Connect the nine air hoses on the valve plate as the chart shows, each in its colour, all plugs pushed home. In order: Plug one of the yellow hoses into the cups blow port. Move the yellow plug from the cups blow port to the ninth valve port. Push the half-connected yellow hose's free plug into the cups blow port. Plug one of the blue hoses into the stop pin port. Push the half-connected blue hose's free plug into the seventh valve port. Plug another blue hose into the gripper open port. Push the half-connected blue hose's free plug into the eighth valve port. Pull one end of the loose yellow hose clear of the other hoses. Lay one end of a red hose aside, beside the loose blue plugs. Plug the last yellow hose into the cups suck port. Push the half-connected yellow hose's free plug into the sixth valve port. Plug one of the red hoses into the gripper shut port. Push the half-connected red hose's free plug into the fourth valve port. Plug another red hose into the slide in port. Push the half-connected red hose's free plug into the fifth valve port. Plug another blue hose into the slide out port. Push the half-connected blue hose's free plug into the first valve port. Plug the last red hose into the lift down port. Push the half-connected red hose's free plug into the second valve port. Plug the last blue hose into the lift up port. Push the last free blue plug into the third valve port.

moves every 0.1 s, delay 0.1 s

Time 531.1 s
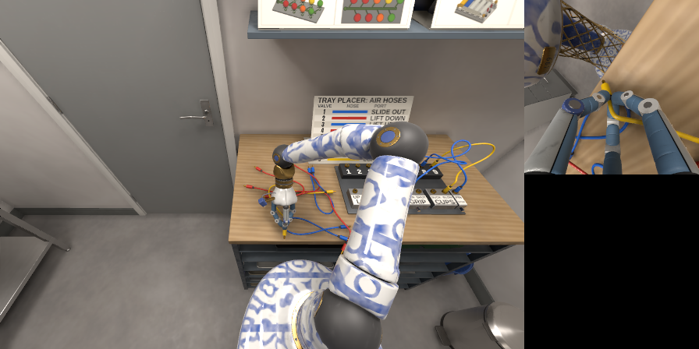C550 R518672340503587451492549587004t500489648i507504646m492507647e566569328 E500550

hold
hold
hold
hold
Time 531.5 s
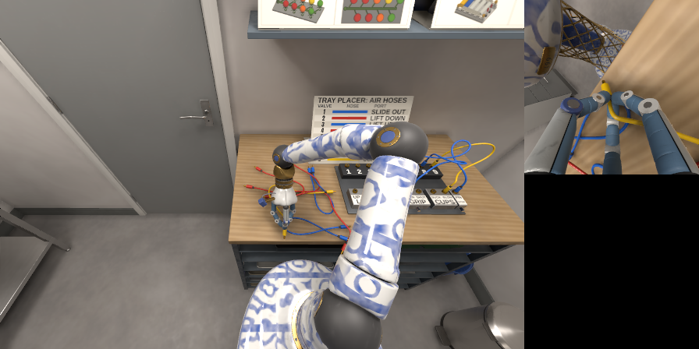C550 R518672340503587451492549587004t500489648i507504646m493507647e566569328 E500550

hold
hold
hold
hold
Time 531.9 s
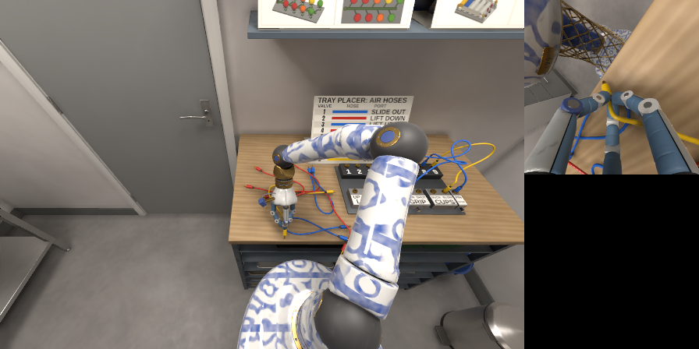C550 R518672340503587451492549587003t500489648i507504646m493507647e566569328 E500550

Rt500501499m501496500
Rt500502498m501494500
Rt500503497m501492499
Rt500505496m503489497
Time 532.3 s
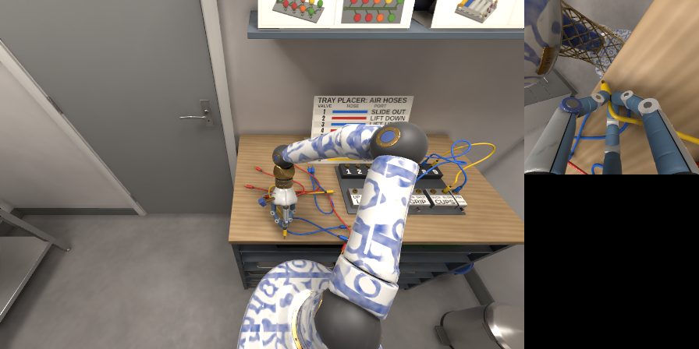C550 R518672340503587451492549587005t500487648i507504646m492506648e566569328 E500550

Rt500508495m504489495
Rt500512494
hold
hold
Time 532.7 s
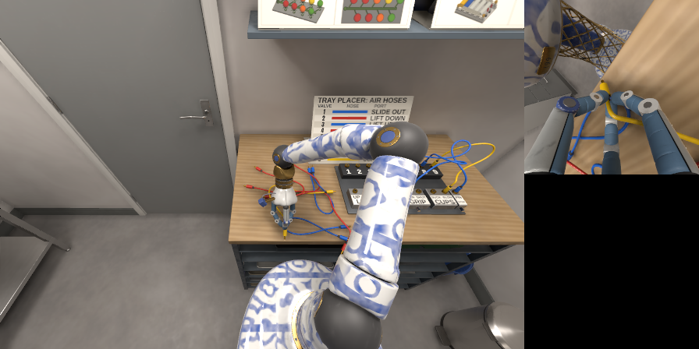C550 R518672340503587451492549587004t500487647i507504646m492504647e566569328 E500550

hold
hold
R499481503506506500500
R498463507511512499500
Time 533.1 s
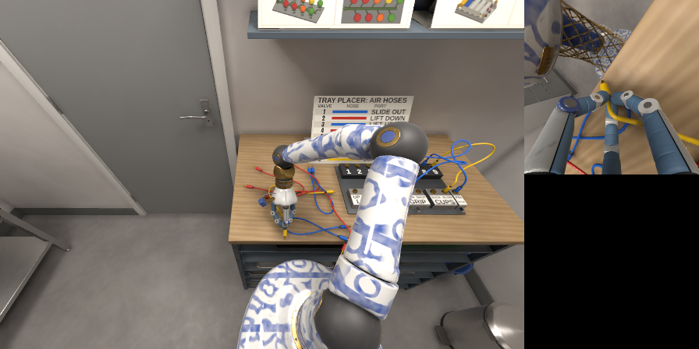C550 R518672340502588452493548587004t500488647i507504646m492505647e566566325 E500550

R498459510512517498500
R496465513509520498500t500504500m502499499e499471473
R494470516508522498500t500505500m502498498e497478478
R494473516507522498500t500506500m503497498
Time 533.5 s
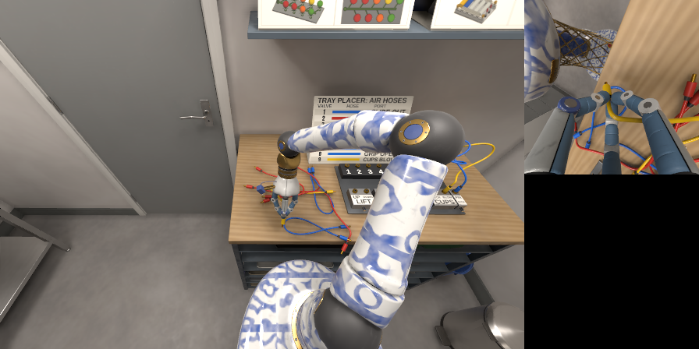C550 R516656346495594467517533593004t500489647i507504646m492506648e565552313 E500550

R493475517506522499500t500507499m505493496
R494476518504523499500t500506498m505489495
R494477521503524499500t500505497
R494478522503523500500
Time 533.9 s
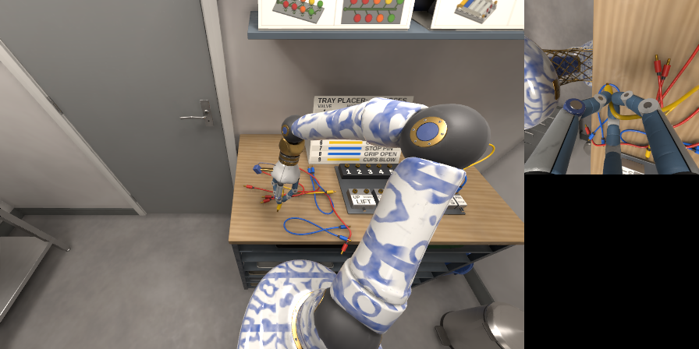C550 R514645354488597478548525584003t500491648i507504646m492508648e561546307 E500550

R494480523503523500500
R495481523502524500500e495497498
R494482523501524500500
R494483522500524500500
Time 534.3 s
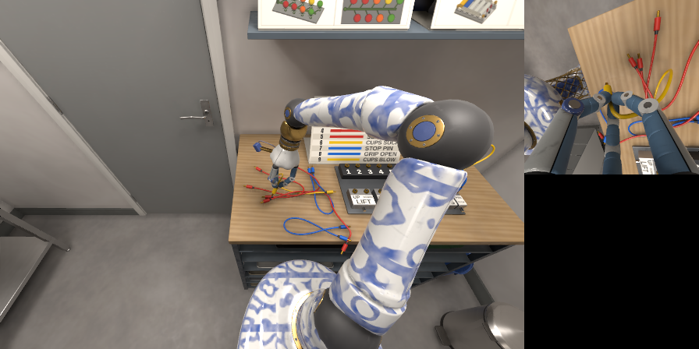C550 R512636364482597486574523563003t500490647i507504646m492508648e559544306 E500550

R495482522500524500500
R497481523500524501500
R497479524500523501500
R497477525500524500500
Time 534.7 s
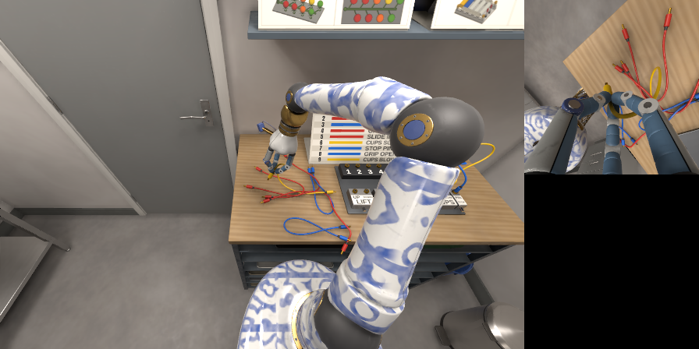C550 R510629374477597493591524533003t500490647i507504646m492508648e555544307 E500550

R496476524501524500500
R497476524501523500500
R499480520501518501500e496502504
R500486515500513501500e499502503
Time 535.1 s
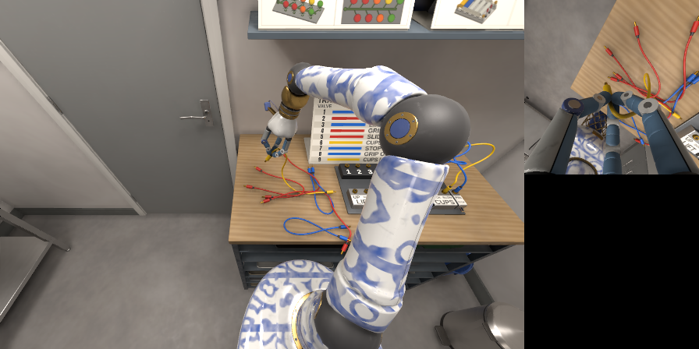C550 R510619385476597501597524501003t500490647i507504646m492508648e552544308 E500550

R500493507500508500500e499501501
R499497502
R500499500501500500500
hold
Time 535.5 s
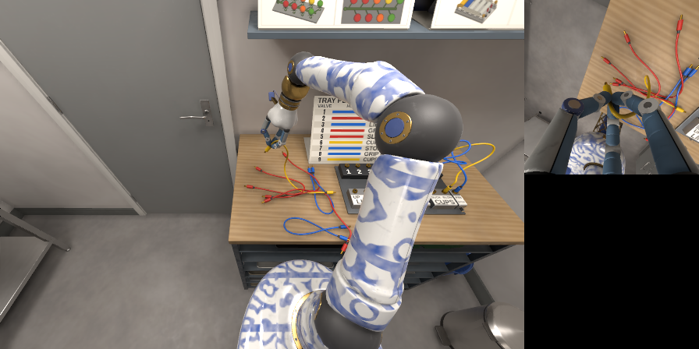C550 R510616387476597503597524492003t500490647i507504646m492508648e552544308 E500550

hold
R500490500
R501481500
R502476499
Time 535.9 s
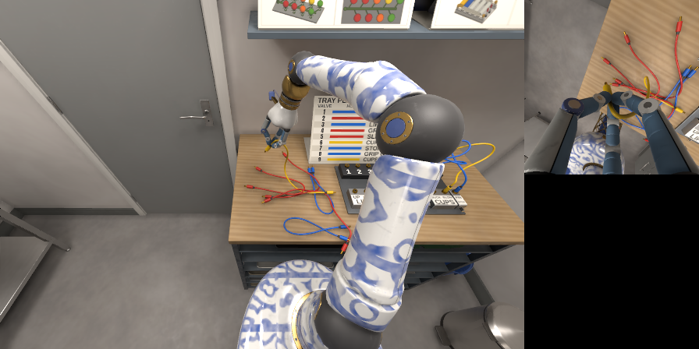C550 R510613387476597504597525492003t500490647i507504646m492508648e551543307 E500550

R503477498
R503477499
R503477499
R503477499
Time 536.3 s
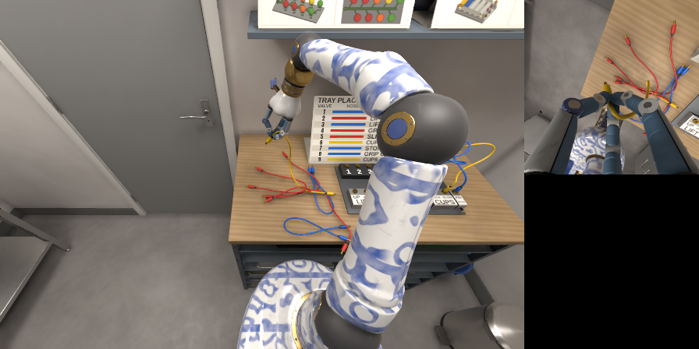C550 R511603387476597504597525492003t500490647i507504646m492508648e550542306 E500550

R504477499
R504477499
R504477498
R503480498
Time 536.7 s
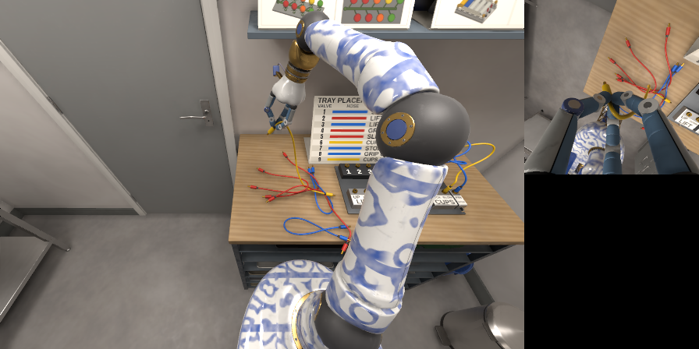C550 R512594387476597504597525492003t500490647i507504646m492508648e549541305 E500550

R503485499
R502492499
hold
hold
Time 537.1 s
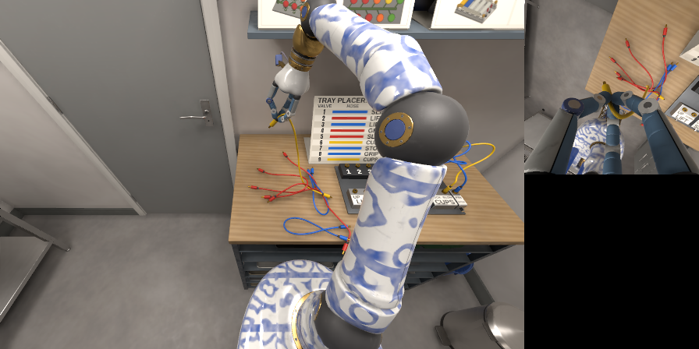C550 R514589386476597504597525492003t500490647i507504646m492508648e549541305 E500550

hold
hold
R500490500
R499481500
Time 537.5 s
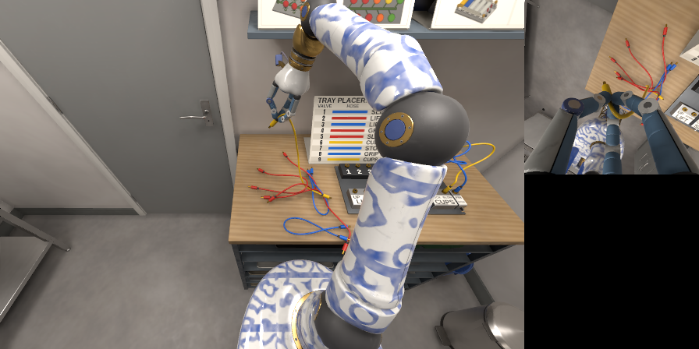C550 R514588386476597503597525492003t500490647i507504646m492508648e549541305 E500550

R499477500
R500478501
R499478500
R499479499
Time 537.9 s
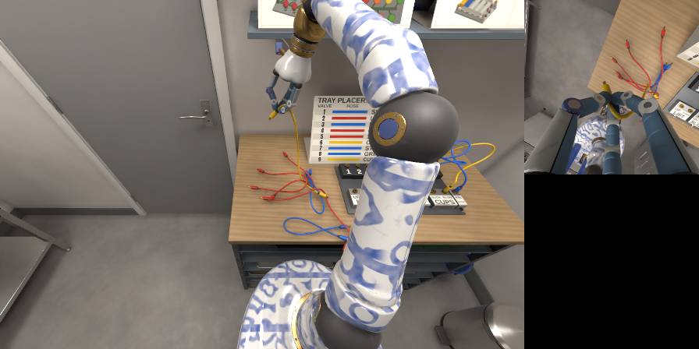C550 R513579386476597504597525492003t500490647i507504646m492508648e547543308 E500550

R499483498
R500488499
R500493499
hold
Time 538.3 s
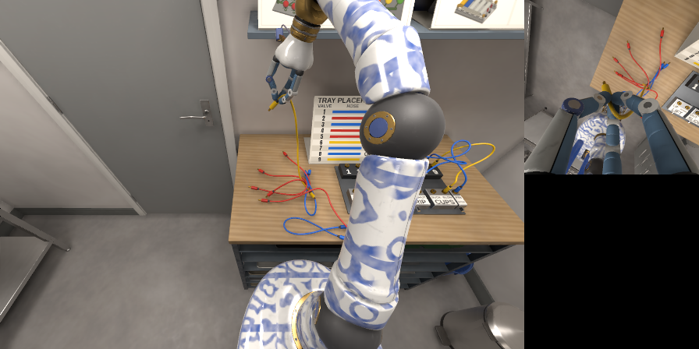C550 R513573386476597504597525492003t500490647i507504646m492508648e545544309 E500550

hold
R500500500
hold
hold
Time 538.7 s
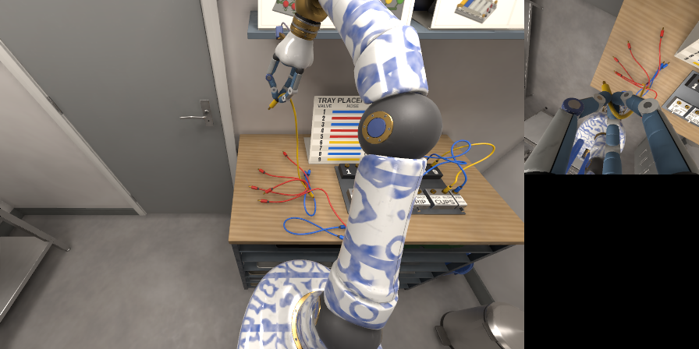C550 R513572386476597503597525492003t500490647i507504646m492508648e545544309 E500550

hold
hold
hold
hold
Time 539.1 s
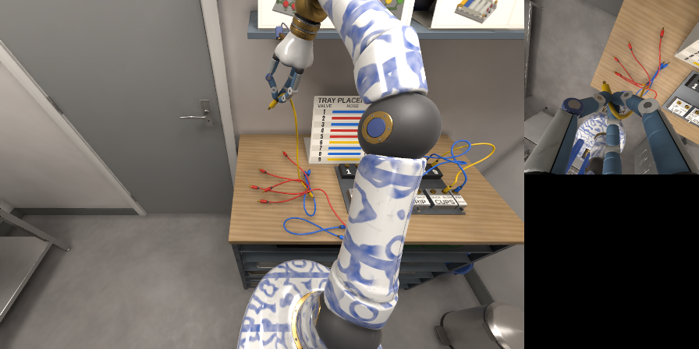C550 R513572386476597503597525492003t500490647i507504646m492508648e545544309 E500550

hold
hold
hold
hold
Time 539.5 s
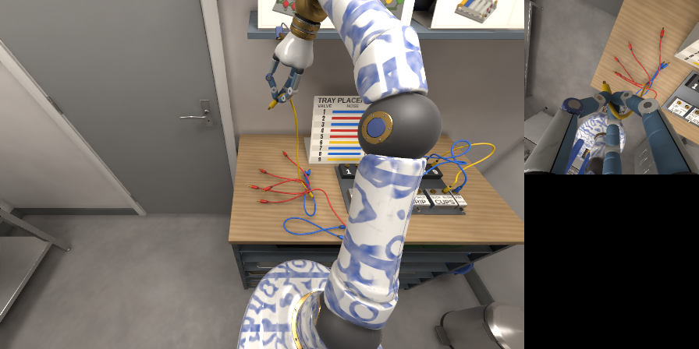C550 R513572386476597503597525492003t500490647i507504646m492508648e545544309 E500550

hold
hold
hold
hold
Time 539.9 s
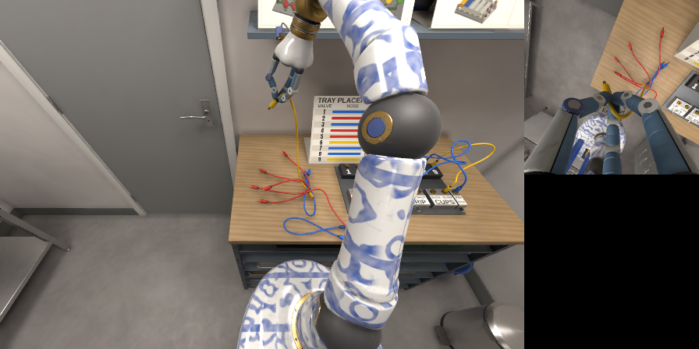C550 R513572386476597503597525492003t500490647i507504646m492508648e545544309 E500550

hold
hold
hold
hold
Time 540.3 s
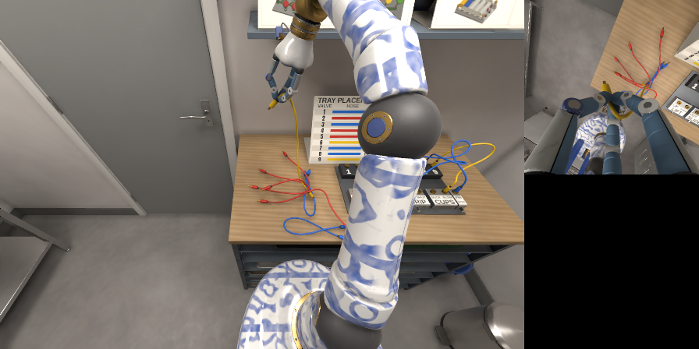C550 R513572386476597503597525492003t500490647i507504646m492508648e545544309 E500550

hold
hold
hold
hold
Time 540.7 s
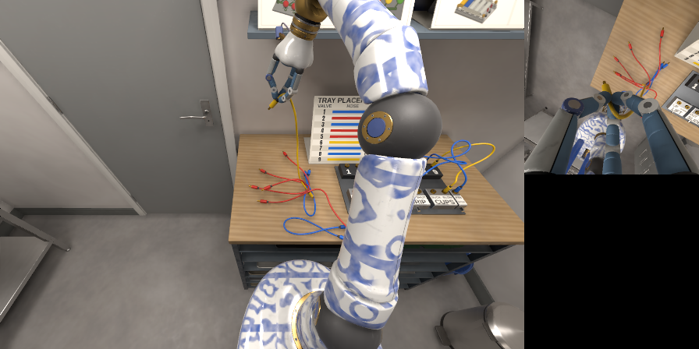C550 R513572386476597503597525492003t500490647i507504646m492507648e545544309 E500550

hold
hold
hold
hold
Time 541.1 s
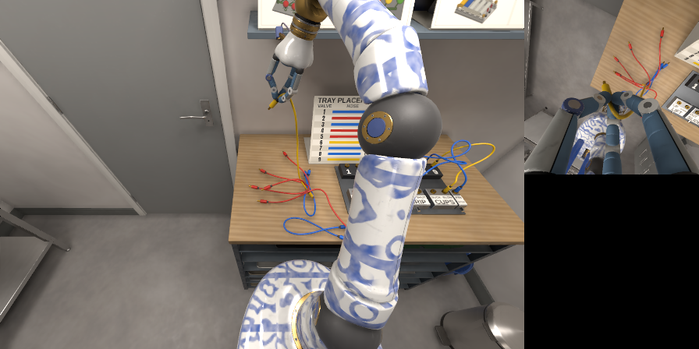C550 R513572386476597503597525492003t500491647i507504646m492507648e545544309 E500550

hold
hold
hold
hold
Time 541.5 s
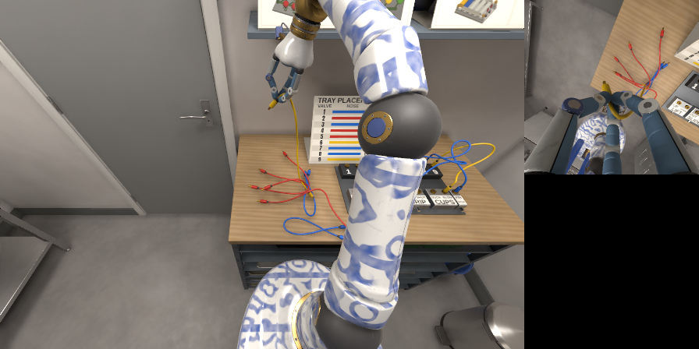C550 R513572386476597503597525492003t500491647i507504646m492507648e545544309 E500550

hold
hold
hold
hold
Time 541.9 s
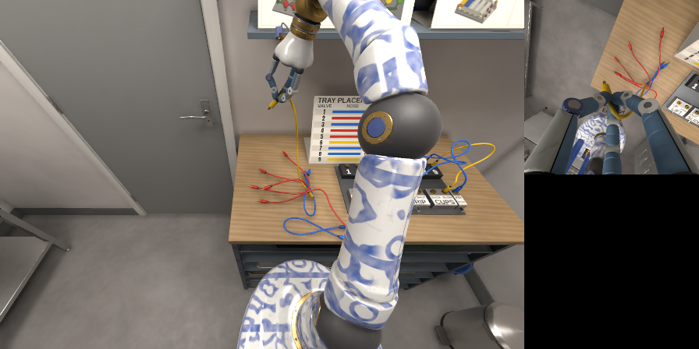C550 R513572386476597503597525492003t500491647i507504646m492507648e545544309 E500550

hold
hold
hold
hold
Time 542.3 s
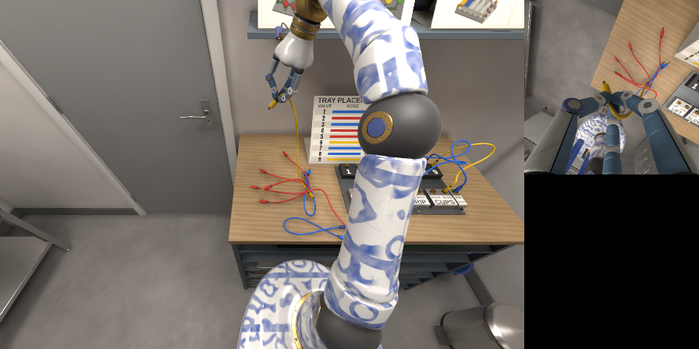C550 R513572386476597503597525492003t500491647i507504646m492507648e545544309 E500550

hold
hold
hold
hold
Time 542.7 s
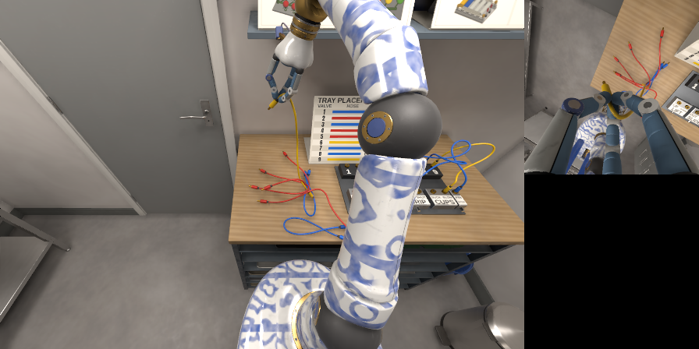C550 R513572386476597503597525492003t500491647i507504646m492507648e545544309 E500550

R500498500500501501500
R498492501501503505500
R496485501502505510500e510498496
R494481501502506514500
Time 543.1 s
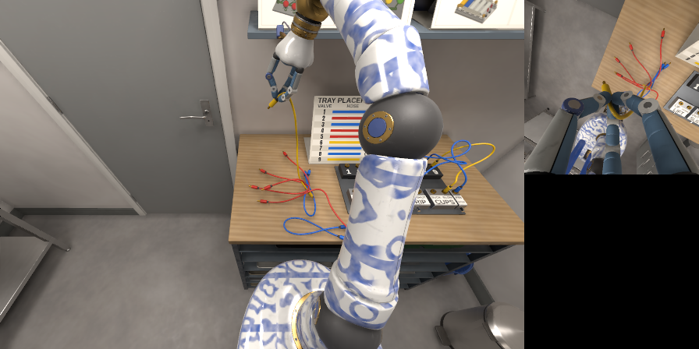C550 R512570386471596505595529490003t500491647i507504646m492507648e547543308 E500550

R495481501502507515500
R494481502503507515500
R493480501503507514500
R492480501503507514500
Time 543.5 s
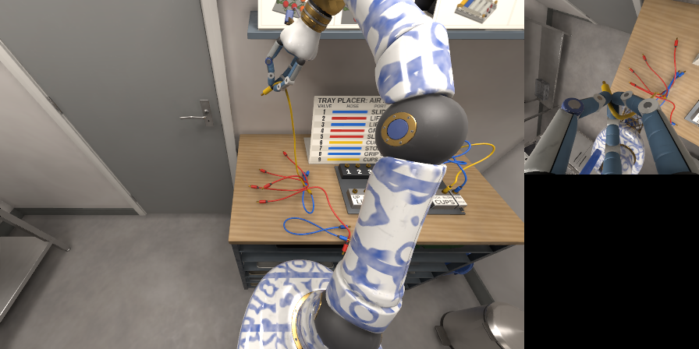C550 R509563387453587512585549482003t500491647i507504646m492507648e551541304 E500550

R493482501504506513500
R494485501503505511500
R495489500502504508500
R497494501501502505500
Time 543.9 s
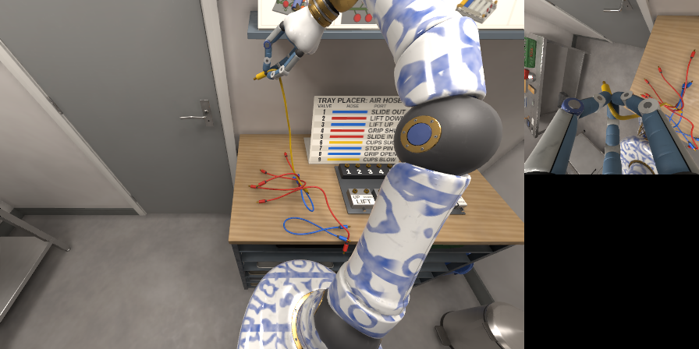C550 R506556387440577520574563478003t500491647i507504646m492507648e553539299 E500550

hold
hold
hold
R500500499
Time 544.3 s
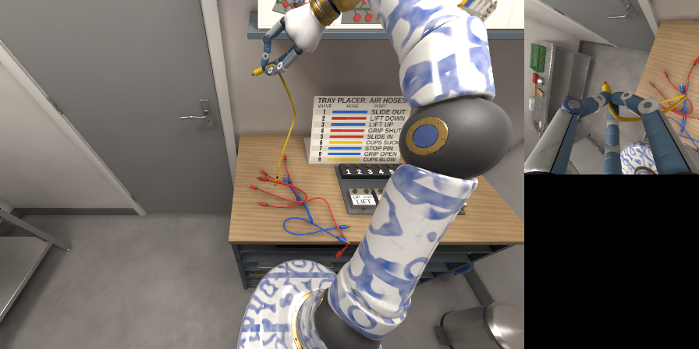C550 R506555388438575522572566478003t500491647i507504646m492507648e554539298 E500550

hold
hold
hold
hold
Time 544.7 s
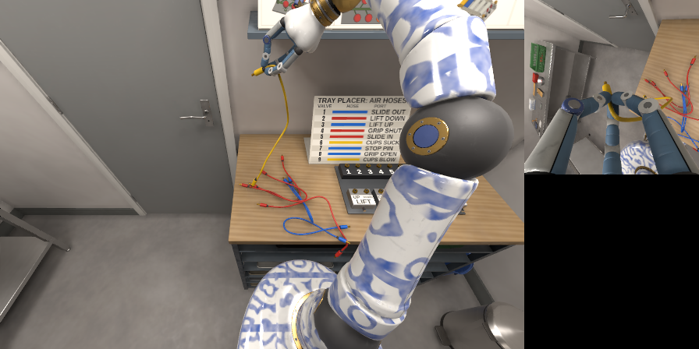C550 R506555387438575522572566478003t500491647i507504646m492507648e554539298 E500550

hold
hold
hold
hold
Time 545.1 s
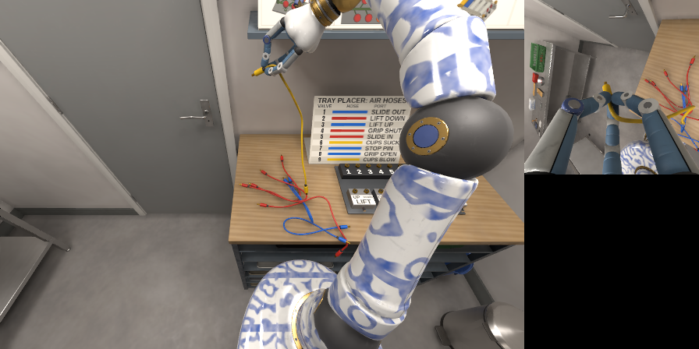C550 R506555387438575522572566478003t500491647i507504646m492507648e554539298 E500550

hold
hold
hold
hold
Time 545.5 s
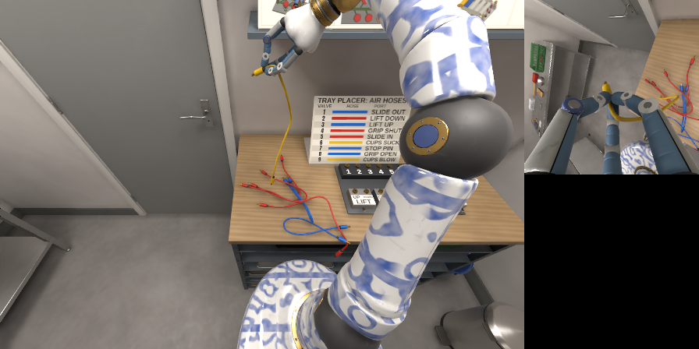C550 R506555387438575522572566478003t500491647i507504646m492507648e554539298 E500550

hold
hold
hold
hold
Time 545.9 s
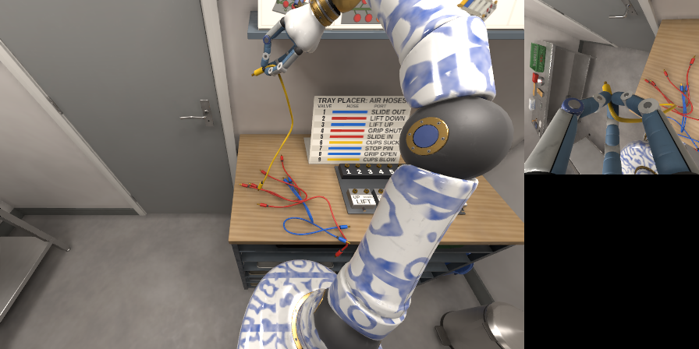C550 R506555387438575522572566478003t500491647i507504646m492507648e554539298 E500550

hold
hold
hold
hold
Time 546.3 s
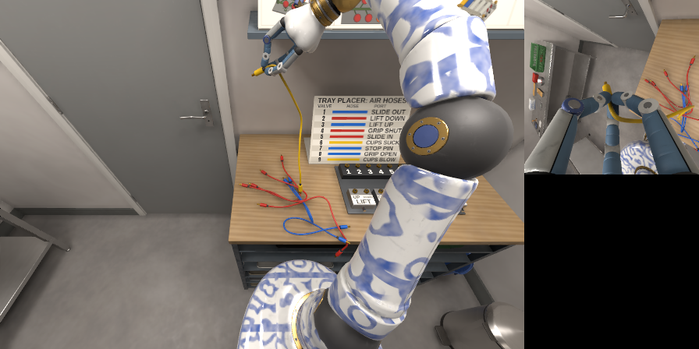C550 R506555387438575522572566478003t500491647i507504646m492507648e554539298 E500550

hold
hold
hold
hold
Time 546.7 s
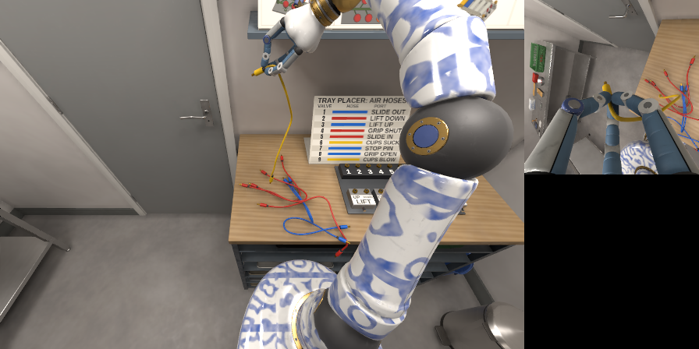C550 R506555387438575522572566478003t500491647i507504646m492507648e554539298 E500550

hold
hold
hold
hold
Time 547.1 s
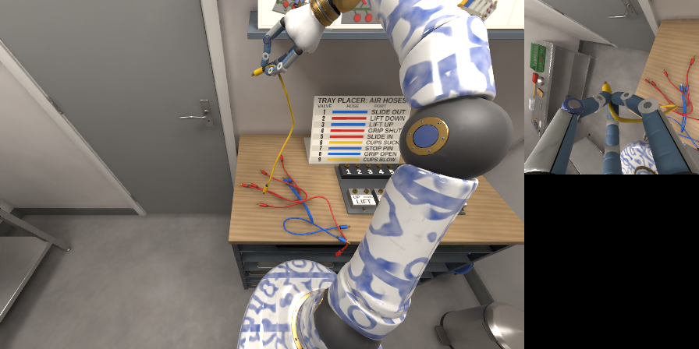C550 R506555387438575522572566478003t500491647i507504646m492507648e554539298 E500550

hold
hold
hold
hold
